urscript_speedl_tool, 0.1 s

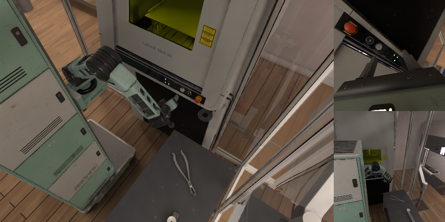R 23 975 702, 27 50 82, -75 65 -15, 70. Camera 1979, 0 84 55, 100 0 0

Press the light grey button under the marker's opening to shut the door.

halt
